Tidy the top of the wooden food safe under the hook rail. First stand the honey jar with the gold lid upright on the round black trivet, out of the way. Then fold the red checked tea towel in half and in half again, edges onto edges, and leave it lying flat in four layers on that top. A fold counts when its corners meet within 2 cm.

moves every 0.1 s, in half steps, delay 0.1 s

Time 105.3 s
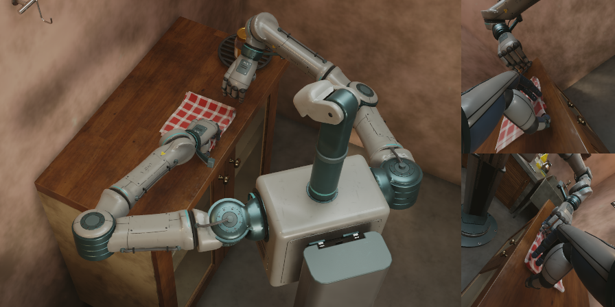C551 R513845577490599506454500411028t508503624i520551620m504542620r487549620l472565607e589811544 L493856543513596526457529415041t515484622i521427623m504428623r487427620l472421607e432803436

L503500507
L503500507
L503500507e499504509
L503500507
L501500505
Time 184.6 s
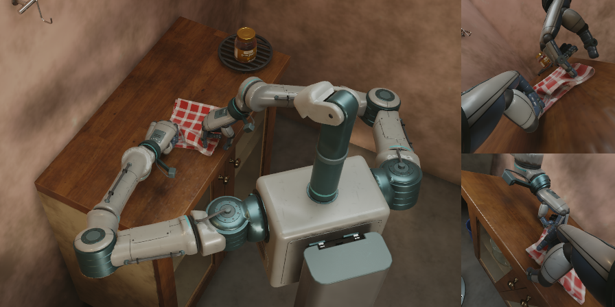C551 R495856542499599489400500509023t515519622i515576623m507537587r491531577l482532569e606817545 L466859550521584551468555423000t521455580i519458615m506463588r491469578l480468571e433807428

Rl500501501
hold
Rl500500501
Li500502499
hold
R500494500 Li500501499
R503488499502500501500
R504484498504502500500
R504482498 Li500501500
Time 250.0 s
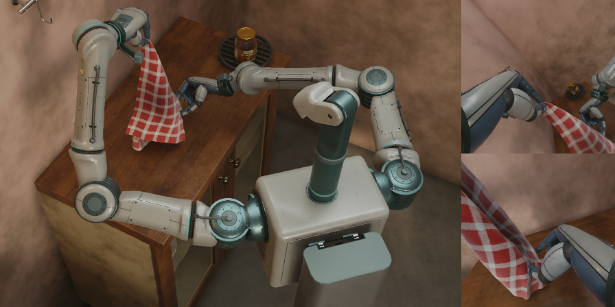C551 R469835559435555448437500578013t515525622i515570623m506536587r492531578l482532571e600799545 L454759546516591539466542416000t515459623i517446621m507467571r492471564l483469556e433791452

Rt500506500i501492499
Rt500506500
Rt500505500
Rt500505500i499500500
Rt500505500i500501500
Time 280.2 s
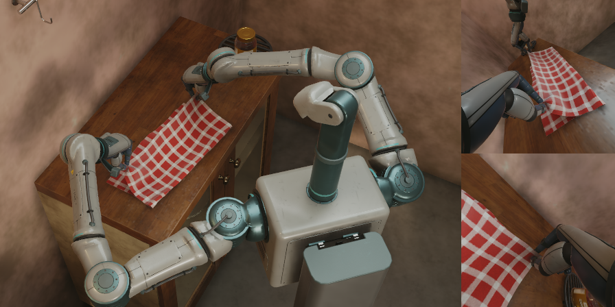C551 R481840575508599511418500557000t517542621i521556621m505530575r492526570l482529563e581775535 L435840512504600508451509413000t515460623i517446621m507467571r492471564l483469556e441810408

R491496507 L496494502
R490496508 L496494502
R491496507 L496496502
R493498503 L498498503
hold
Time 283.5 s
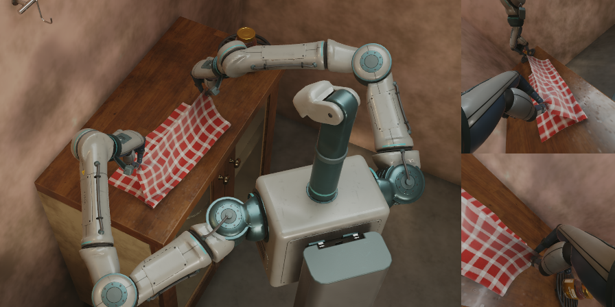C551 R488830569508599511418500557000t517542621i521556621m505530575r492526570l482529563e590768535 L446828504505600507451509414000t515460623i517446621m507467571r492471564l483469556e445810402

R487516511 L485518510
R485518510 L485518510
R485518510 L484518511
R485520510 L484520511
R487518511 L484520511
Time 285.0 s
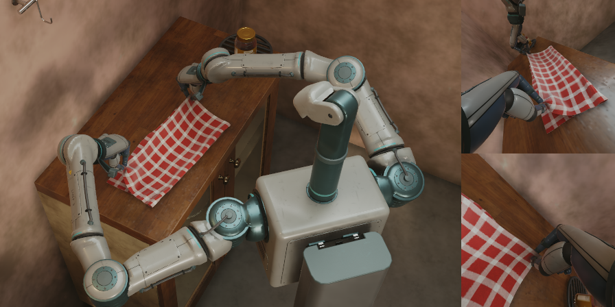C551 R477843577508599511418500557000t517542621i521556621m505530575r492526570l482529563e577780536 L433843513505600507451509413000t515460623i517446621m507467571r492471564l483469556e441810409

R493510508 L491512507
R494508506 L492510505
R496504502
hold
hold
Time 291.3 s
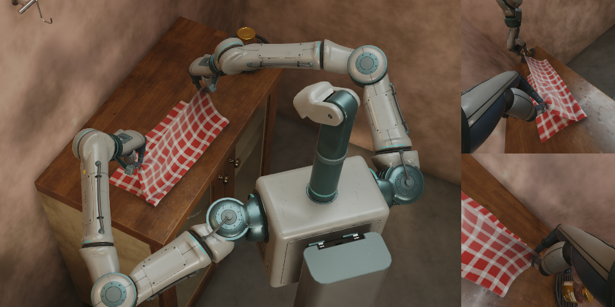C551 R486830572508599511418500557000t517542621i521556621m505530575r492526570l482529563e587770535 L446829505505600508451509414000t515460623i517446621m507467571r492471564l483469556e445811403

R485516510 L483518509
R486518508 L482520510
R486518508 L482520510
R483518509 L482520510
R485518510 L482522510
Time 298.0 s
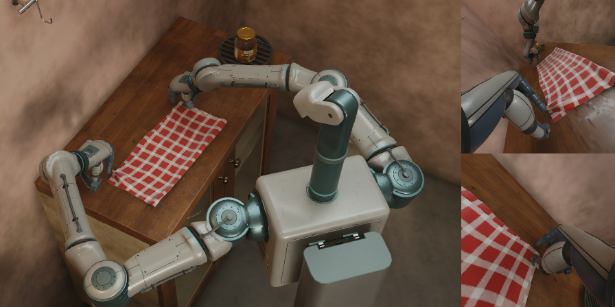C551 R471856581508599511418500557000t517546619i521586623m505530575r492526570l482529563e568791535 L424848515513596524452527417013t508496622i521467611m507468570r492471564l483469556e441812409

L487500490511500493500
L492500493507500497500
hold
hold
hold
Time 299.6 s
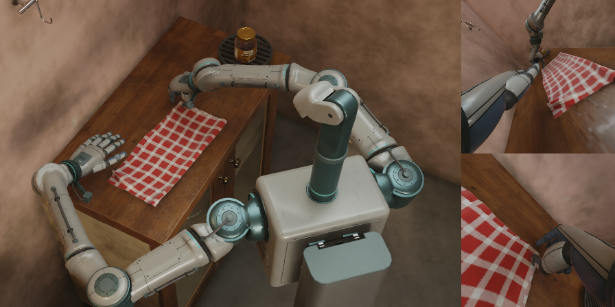C551 R471856581508599511418500557000t517546619i521588623m505530575r492526570l482529563e568790535 L421848513518593533454537419017t558401578i523373606m504363609r483365599l460386588e443814407

Lt472543503i497563508m502589474r507592486l516569498
Lt470538494r506568467l517563476
Lt480524493i500514497l519531475
Li500506499m501505491l508511481
Lt496504498i500504499r501504492l502504493
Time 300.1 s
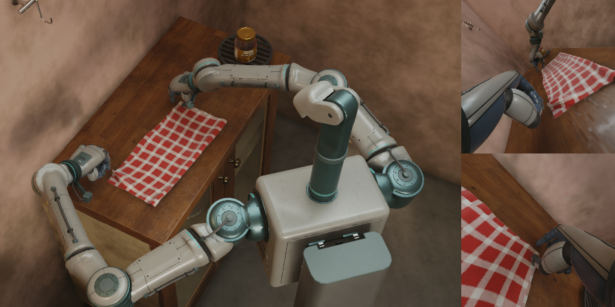C551 R471856581508599511418500557000t517546619i521588623m505530575r492526570l482529563e568790535 L421848513518593533454537419000t523452582i517445620m506462590r490466586l480465578e443814407

L503502499501500498500i500504499r501502493l501501495
L504502498t499501499m500501498l500500498
R500500500501498503500 L508504495504500498500
L510506495504500498500i500501500
R500500500501500503500 L510508495504500498500
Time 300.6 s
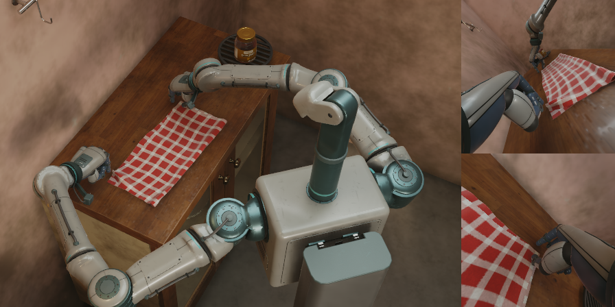C551 R471856582507599511417499556000t517546619i521588623m505530575r492526570l482529563e568790535 L423849513519592534454539420000t522455580i518450619m506463588r491468578l480468571e443815406

R499502502501500505500 L510508495504500498500
L510510495505500496500
R502502501502500504500 L510510495507500497500
R500502500502500504500 L510512495507500497500
R500502500501500505500 L508512495505500496500
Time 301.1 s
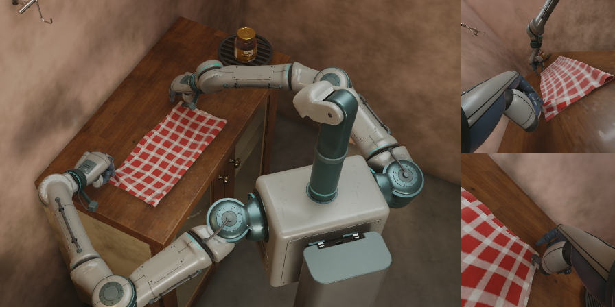C551 R470857582503599513417495556000t517546619i521588623m505530575r492526570l482529563e570790536 L426851511521590538455544422000t522455580i518450619m506463588r491468578l480468571e446817403

R500504500501500505500 L505514496505500496500
R502506501504500509500 L507516497504500498500
R502508501505502510500 L507516497504500498500
R503508499504500512500 L505516496504500498500
R502508497505500510500 L502516497504500498500
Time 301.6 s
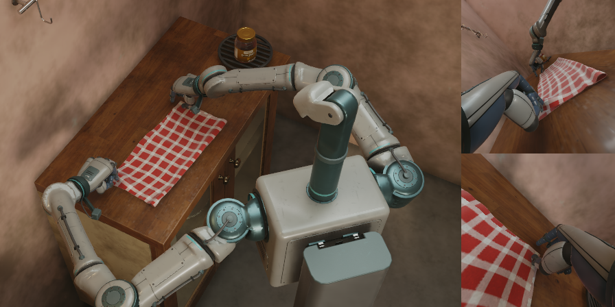C551 R470858582496599516418487556000t517546619i521588623m505530575r492526570l482529563e572788536 L428855510524587542457549424000t522455580i518450619m506463588r491468578l480468571e447819402

R501506498503500507500 L501516498503500499500
R500506500 L500514500
L500514500
R500506500 L499512502
L499510502
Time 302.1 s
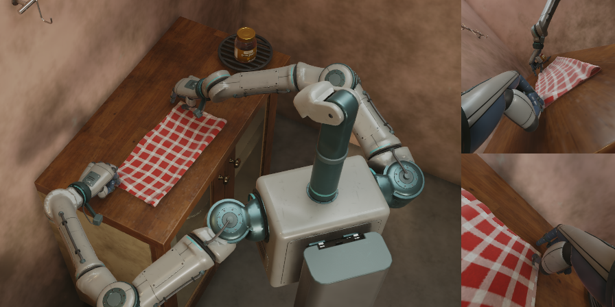C551 R471859582491598518419482556000t517547619i521588623m505530575r492526570l482529563e573787537 L428859510525587544457550425000t522455580i518450619m506463588r491468578l480468571e448820401

L499508502
hold
hold
L497502498
L493502496
L494502494
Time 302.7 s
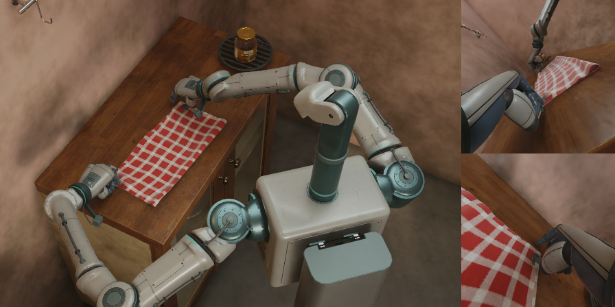C551 R471859582491598518419482556000t517548618i521588623m505530575r492526570l482529563e573787537 L428860510525587544457550425000t522455580i518450619m506463588r491468578l480468571e448821402

L494502494
L493502496i500501500
L493500496i500502499
L493500496
L493502496
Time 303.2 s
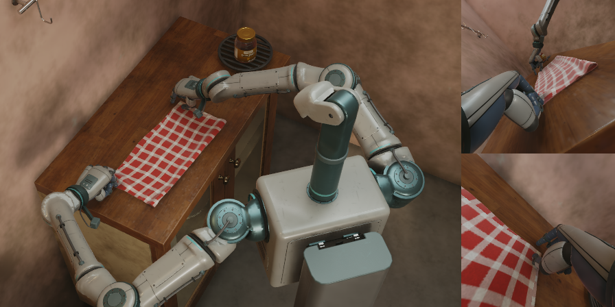C551 R471859582491598518419482556000t517548618i521588623m505530575r492526570l482529563e573787537 L426860508525587544457550425000t522455580i518450619m506463588r491468578l480468571e448821401

L495502497i500502499
Li501503499
Li500502500
hold
Li500499501
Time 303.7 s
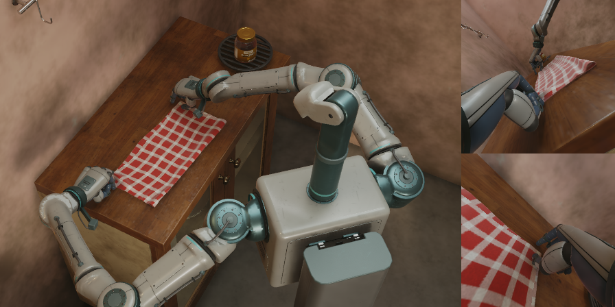C551 R471859582491598518419482556000t517548618i521588623m505530575r492526570l482529563e573787537 L425860507525587544457550425000t522455580i518453618m506463588r491468578l480468571e448821401

Li500498501
L499496502
L498492503
L497490505
L496490507
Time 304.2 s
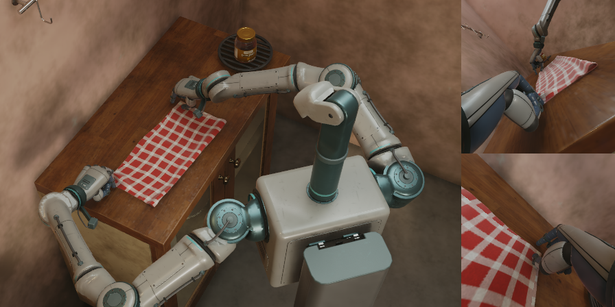C551 R471859582491598518419482556000t517548618i521588623m505530575r492526570l482529563e573787537 L425859508525587544457550425000t522455580i518450619m506463588r491468578l480468571e448821401

L497492510
L496496511
L495496516
L495496516
L495498516
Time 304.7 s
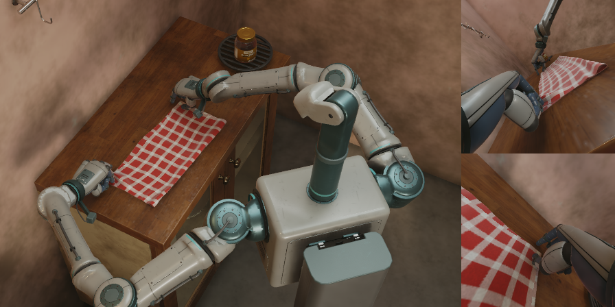C551 R471859582491598518419482556000t517548618i521588623m505530575r492526570l482529563e573787537 L424857511525587543457550425000t522455580i518450619m506463588r491468578l480468571e446820403

L496502514
L499506513
L503510511
L502512508
L501512505
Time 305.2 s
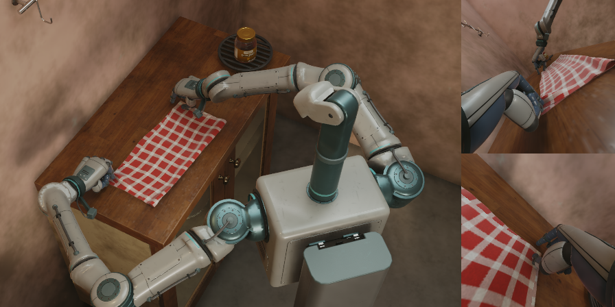C551 R471859582491598518419482556000t517548618i521588623m505530575r492526570l482529563e573787537 L424858514525587543457550425000t522455580i518450619m506463588r491468578l480468571e444819406

L502510504
L501508503
hold
hold
L498502499
L498502496i499500500
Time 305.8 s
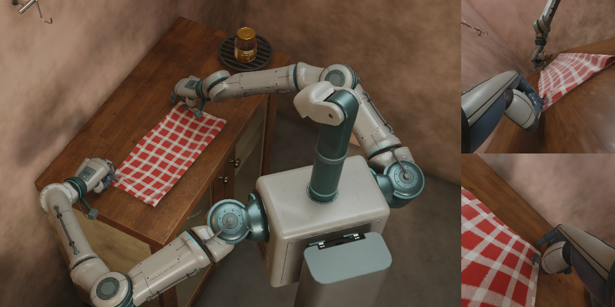C551 R471859582491598518419482556000t517548618i521588623m505530575r492526570l482529563e573787537 L424860515525587544457550425000t522455580i518450619m506463588r491468578l480468571e444819406

L496502495
L494502494
L494502494
L496502495
L495502497i500502499
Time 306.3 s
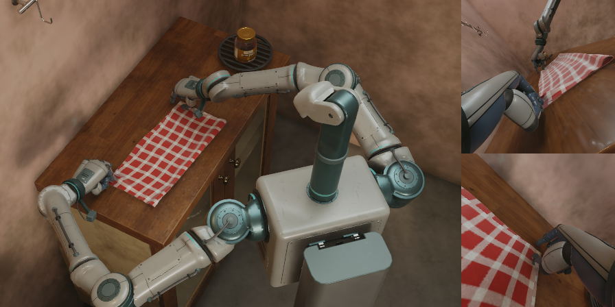C551 R471859582491598518419482556000t517548618i521588623m505530575r492526570l482529563e573787537 L423860513524587544457550425000t522455580i518449620m506463588r491468578l480468571e445819406

L493502496
L494502494
L494502494i500503499
L496502495
L496502495
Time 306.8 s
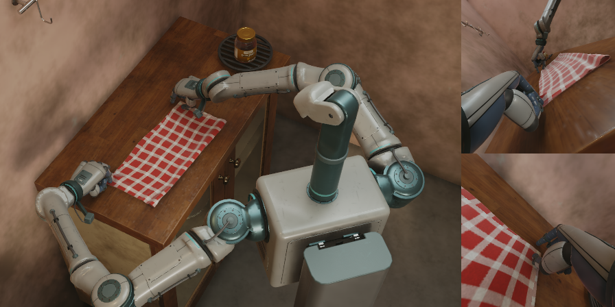C551 R471859582491598518419482556000t517548618i521588623m505530575r492526570l482529563e573787537 L422860512525587544457550425000t522455580i518450619m506463588r491468578l480468571e445819405

hold
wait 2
L498502499
L497502498
L495502497
L495502497
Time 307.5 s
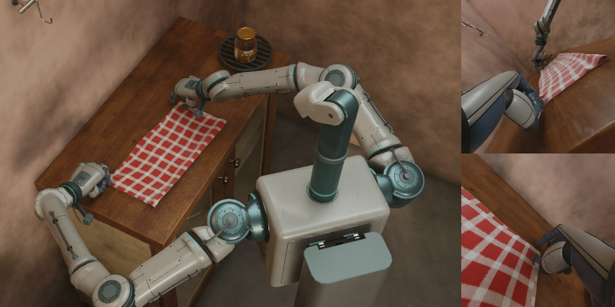C551 R471859582491598518419482556000t517548618i521588623m505530575r492526570l482529563e573787537 L421860511525587544457550425000t522455580i518450619m506463588r491468578l480468571e445820405

L497502498
L497502498
Li500503498
L498502499
Li501505498
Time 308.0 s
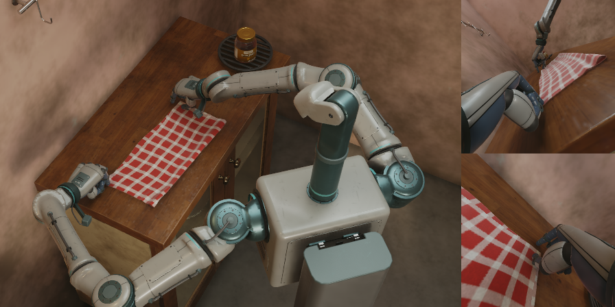C551 R471859582491598518419482556000t517548618i521588623m505530575r492526570l482529563e573787537 L421860510525587544457550425000t522455580i518450619m506463588r491468578l480468571e445820405

hold
Li501505498
R499498502 L499494502i501506497
R497492501 L500488500i501506497
R500486500499500502500 L500484500i500501500
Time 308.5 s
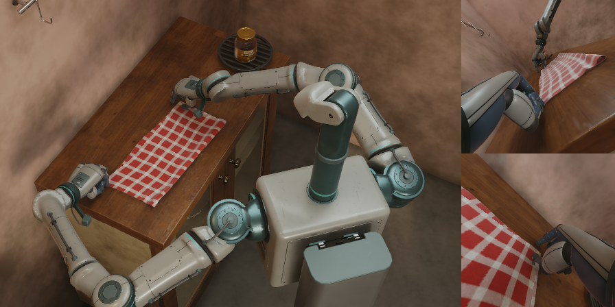C551 R471859582491598518419483556000t517548619i521588623m505530575r492526570l482529563e573786537 L421859510525587543457550425000t522455580i519455617m506463588r491468578l480468571e445820405

R502480501 L498484499497500501500i499494503
R503478502498498503500e515498507 L498484499i499493503
R505476503496498507500 L498484499497500501500i499495502
R510478506493498508500 L497484498496500502500
R515478507494498506500 L496484495
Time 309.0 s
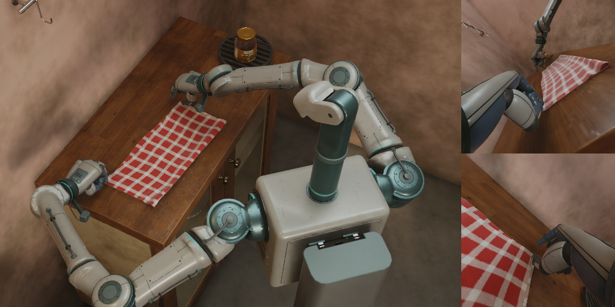C551 R471854582488598516419481555000t517547619i521588623m505530575r492526570l482529563e576785538 L420855510524588542457548424000t522455580i518451619m506463588r491468578l480468571e445818404

R516478508496498507500 L497486493496500502500
R518478509496498507500 L494488494496500502500
R522480513495498509500 L492490493496500502500
R523484512495498509500 L492490493
R523486512494500506500 L492494493497500501500
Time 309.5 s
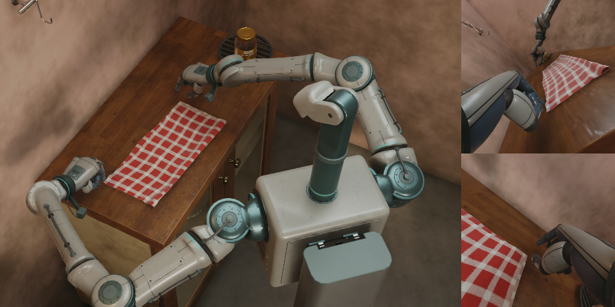C551 R475848584481598511419478555000t517547619i521588623m505530575r492526570l482529563e584783540 L419851508522589539456545422000t522455580i518451619m506463588r491468578l480468571e445817404

R523488512495500504500 L491496492497500501500
R522490511497498505500e528510508 L492498493496500502500
R517492510 L494498494e498496499
R510498506
L498500499
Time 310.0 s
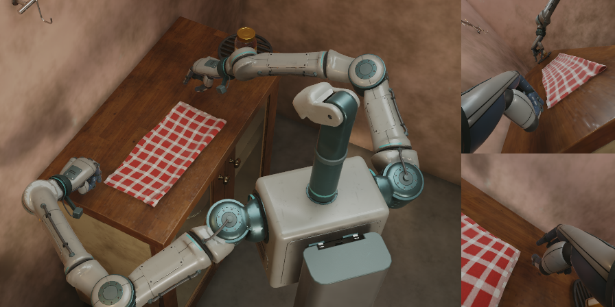C551 R481844587476597508420476555000t517547619i521588623m505530575r492526570l482529563e592784542 L417850506521591537455542421000t522455580i518451619m506463588r491468578l480468571e445817404

hold
hold
R500500500
R500500500499500502500 Lt499500505i499493503m500499503
Lt497510526i500479504m499490516
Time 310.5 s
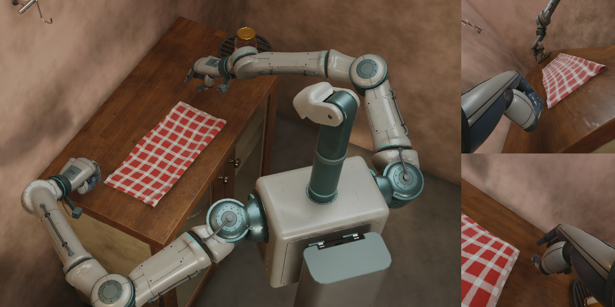C551 R482844587476597508420476555000t517547619i521588623m505530575r492526570l482529563e592784542 L416850506521591537455542421000t522455580i518450619m506463588r491468578l480468571e445816404

Lt495534540i502461503m498464532l501500500
Lt494551534i504457498m499444530
Lt497542517i505470497m501452518l502500500
Lt499524503i505484496m502471504
Lt499511499i503493498m502484499
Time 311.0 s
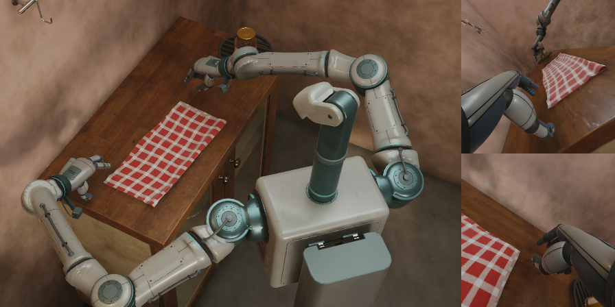C551 R482844587476597507420476555000t517547619i521588623m505530575r492526570l482529563e593784542 L416850506521591537455542421083t516502623i522401621m505408624r491468578l481468571e445816404

Lm501490499
hold
Rt499495502i501503500m500500504 Lt500501500
Rt498479505i501508498m500507521r500501500
Rt498460505i502512497m500535543r500502503l501501502
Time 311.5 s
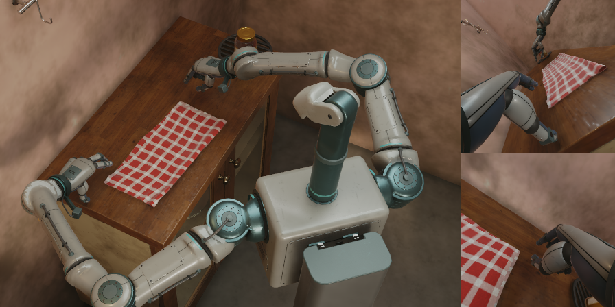C551 R482844587476597508420476555001t517543621i521590623m505530577r492526570l482529563e593784542 L416850506521591537455542421093t515510622i524396619m506395623r491468578l482468571e445816404

Rt498459503i502512497m501566543r500502504l501502504
Rt500467499r499504506
Rm501541506l500503505
Rt500489497m501519499r499502503
Rt500493498l500502503
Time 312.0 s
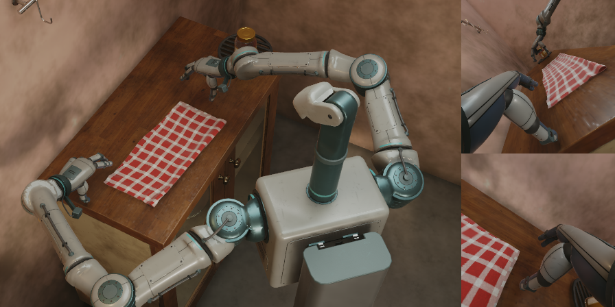C551 R482844587476597508420476555093t516494623i523603619m506601624r491531577l482532569e593784542 L416850506521591537455542421093t515510622i524396619m506395623r491468578l482468571e445816404

R501500498t499502498i500495501m500496499 Lt500493500i500505502m500506500
R503498490501494498500t500510500i500489503m500489500 L504496505497500501500t500487500i500511503m500512500
R503496483500486496500t500512500i500491503m500488500 L510492511496500502500t500488500i500511503m500512500
R504494477500480496500t500512500i500493502m500488500l500500501 L513490517496502502500t500488500i500510502m500512500
R505494473500478496500t500511500i500485501m500488500 L514490520496502502500t500488500i500509501m500512500
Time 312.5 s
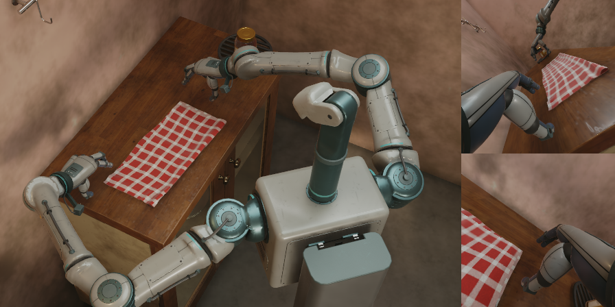C551 R482844585477597506416477549076t515502622i523593622m506592623r491531578l482532570e594785542 L418849507520592535455540420075t515498622i524407622m506407623r491468578l482468571e445816404

R504496470500478496500t500510500i500489501m500488500 L514490520495502504500t500490500i500515501m500512500
R501496468500476496500t500507500i500488500m500488500 L515490521493502503500t500493500i500514500m500512500
R501496463500472496500t500506500i500497500m500495500 L517490522493500503500t500495500i500505500m500505500
R504496463500472496500t500505500i500497500m500496500 L519492523492500505500t500495500i500503500m500504500
R502496462501470494500t500506500i500496500 L520494526492502505500m500501500
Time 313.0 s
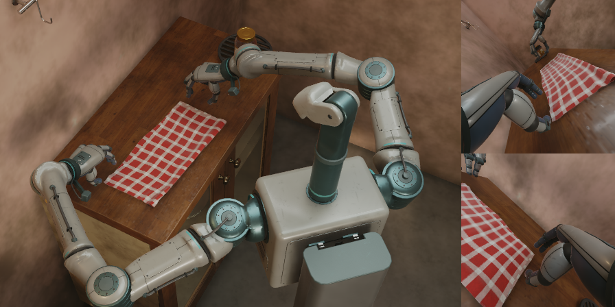C551 R483842576480598502406480528048t515515622i523579623m506577623r491531578l482532570e597789544 L422847513517594530453534419047t515485622i524423623m506423623r491468578l482468571e442814407

R500498461501468494500t500502499i500495500m500495499r500500499l501500500 L521494527492502505500t500500499i500506499m500505499r500501499l501500499
R499498460501468494500i500498500m500499500 L521494527492502505500t500499500i500501500m500501500r500501500l501500500
R499498460501468494500t500501500e495526504 L520494528492502505500t500502500i500501500
R498500457501466494500t500508499i500495499m500497499r500499498l501500499 L522496530492502505500t501493499i500503500m500503499r500500498l501500499
R497502458501466494500t500502500i501500500m500501500r501500500l500501501 L524498531492502505500t500497500i500499500m500499500r500499500l501500500
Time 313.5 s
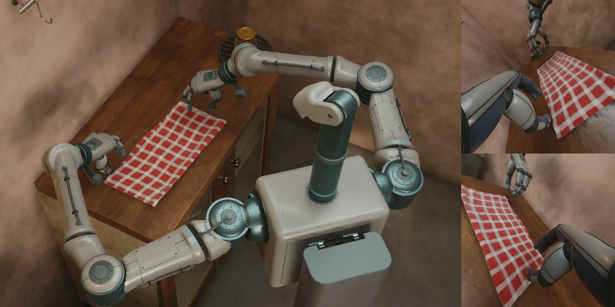C551 R483842564486599499401486498041t515519622i523575623m506574623r491531578l482532570e597794545 L427845520514597522449526418042t515483622i524426623m506425623r492469578l482468571e439810412

R496500460501466494500i500501500r501500500 L524498531492502505500m500499500
R496500460501466494500r500500501 L524500531492500505500
R495504457501464494500r499500500l500500501 L525502532491500507500i500499500
R492506458501466494500 L526504534491500507500
R490510459503466495500 L526506534491500507500
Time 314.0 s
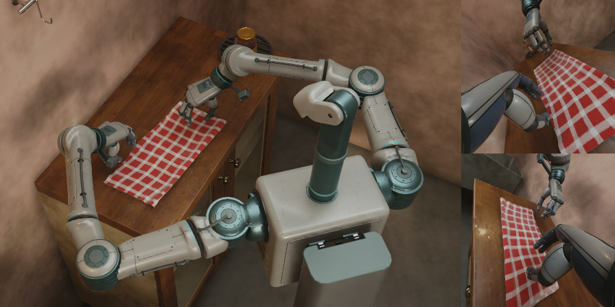C551 R482842553492600497407491465039t515520622i523575623m506575623r491531578l482533571e592798545 L434845528509599514448516416040t515480622i524425623m506425623r492468578l482468570e436807419

R489512461503466495500 L524510533492500505500
R487514460503468495500e463516492 L523512532492500505500
R486516461503470495500 L521512531492500505500
R487520464503470495500 L522514530492500505500
R488518465503470495500 L521514527492500505500
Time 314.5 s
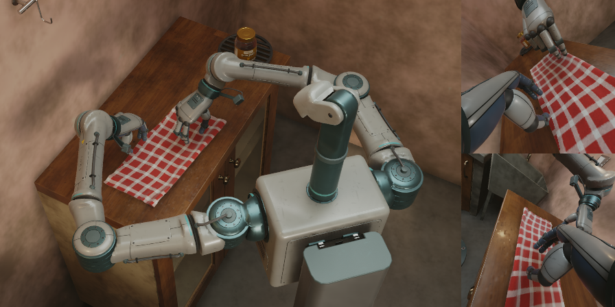C551 R479846542497600499421497439039t515520622i523575623m506575623r491531579l481532571e582801543 L440848537504600506447507416040t515480622i524425623m506425623r492468578l482468570e433805429

R487518467503472495500 L523516528492500505500
R487518471502476497500 L520516528494500506500
R487518471502476497500 L518516525494500506500
R488516474504478498500 L517514522495500504500
R488516477504482498500 L515514521496500502500
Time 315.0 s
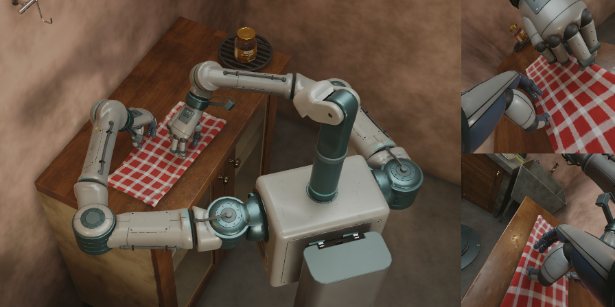C551 R476851534501600501439502421039t515520622i523575623m506575623r491531579l481532571e572803538 L446853544499600499447499415040t515480622i524425623m506425623r492468578l482468570e431803439

R491514480501484498500 L513512517496500502500
R495508490501490498500 L508506510
hold
R500498500500500500500
hold
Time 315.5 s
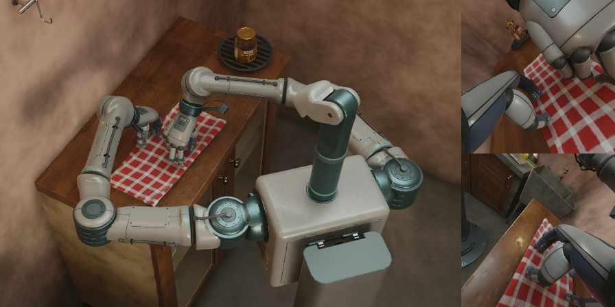C551 R474853531502600503447503415039t515520622i523575623m506575623r491531579l481532571e567804536 L448855547498600497447497415040t515480622i524425623m506425623r492468578l482468570e431802444

R500500500
R500504500 L500502500
R500506500
R500506500497500501500 L500504500
R500508500e502516501 L500506500
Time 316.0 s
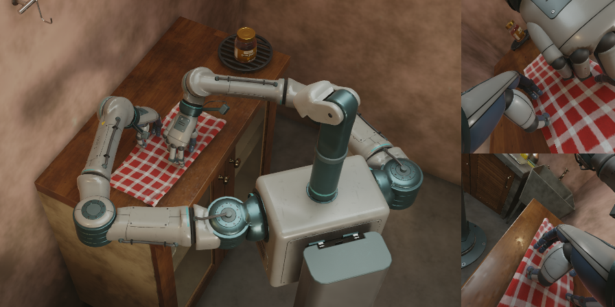C551 R474854531502600502447503415039t515520622i523575623m506575623r491531579l481532571e567805536 L448855547498600497447497415040t515480622i524425623m506425623r492468578l482468570e431802444

R500510500499500502500 L500506500501500498500e501504498
R501508503498500503500 L500506500
R502508501 L499504502503500499500
R503512499497500501500 L500510500
R499510502 L500506500
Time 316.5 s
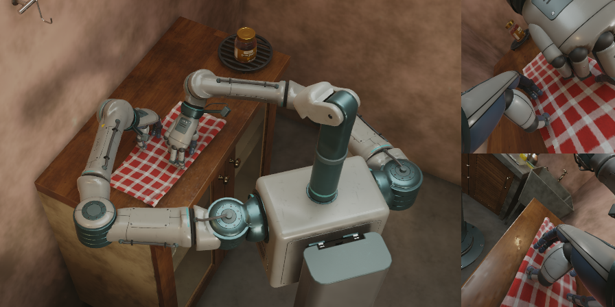C551 R475857531500600500447500415039t515520622i523575623m506575623r491531579l481532571e568807536 L448857547499600498447498415040t515480622i524425623m506425623r492468578l482468570e431803443

R499510502 L500508500
R500506500 L500506500
R500504500 L500504500
R500504500
hold
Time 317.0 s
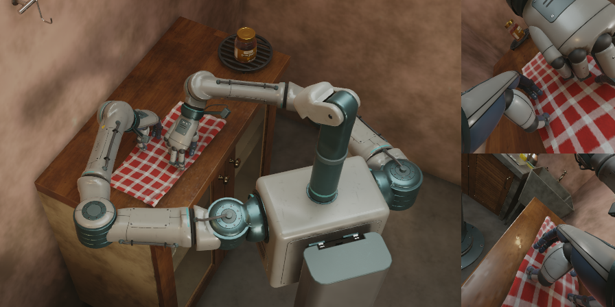C551 R474858531500600500447500415039t515520622i523575623m506575623r491531579l481532571e567808536 L448858547499600499447498415040t515480622i524425623m506425623r492468578l482468570e431803443

hold
R500504500t500500501m500501500
R500506500 L500504500
hold
Lm500499501
hold
Rt500499500
Rt500505500i500495500m500496500 Lt500495500i500505500m500504500
Lm500505500
Ri500495500m500496500 Lt500495500i500505500m500505500
Rt500504500i500495500m500496500 Lt500496500i500505500m500505500
